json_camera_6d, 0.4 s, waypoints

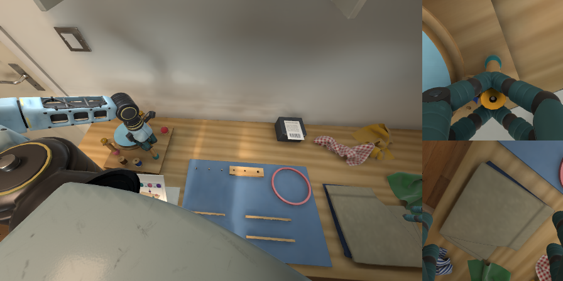R 542 230 369, 0 54 84, -52 -72 46, 112, tips 19 -66 131, 19 66 131, -19 66 131, -19 -66 131. L -265 18 673, 0 54 84, 87 42 -27, 0, tips 19 2 129, 19 -5 130, -19 -6 130, -19 6 130. Base. Head 29 57. Camera 717, 0 -54 -84
{"right": {"position": [0.542, 0.230, 0.369], "rotation": [-0.852, 0.442, -0.280, -0.523, -0.720, 0.456], "gripper": 0.112, "thumb": [0.019, -0.066, 0.131], "index": [0.019, 0.066, 0.131], "middle": [-0.019, 0.066, 0.131], "ring": [-0.019, -0.066, 0.131]}, "left": {"position": [-0.265, 0.018, 0.673], "rotation": [0.494, -0.729, 0.474, 0.869, 0.416, -0.267], "gripper": 0.000, "thumb": [0.019, 0.002, 0.129], "index": [0.019, -0.005, 0.130], "middle": [-0.019, -0.006, 0.130], "ring": [-0.019, 0.006, 0.130]}, "base": [0.000, 0.000, 0.000], "head": [0.500, 1.000]}

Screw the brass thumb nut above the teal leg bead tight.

{"right": {"position": [0.542, 0.230, 0.368], "rotation": [-0.852, 0.442, -0.280, -0.523, -0.720, 0.455], "gripper": 0.112, "thumb": [0.019, -0.066, 0.131], "index": [0.019, 0.066, 0.131], "middle": [-0.019, 0.066, 0.131], "ring": [-0.019, -0.066, 0.131]}, "left": {"position": [-0.266, 0.019, 0.673], "rotation": [0.954, -0.251, 0.164, 0.300, 0.801, -0.518], "gripper": 0.000, "thumb": [0.018, -0.004, 0.126], "index": [0.019, 0.006, 0.124], "middle": [-0.019, 0.006, 0.124], "ring": [-0.019, -0.007, 0.123]}, "base": [0.000, 0.000, 0.000], "head": [0.499, 0.998]}
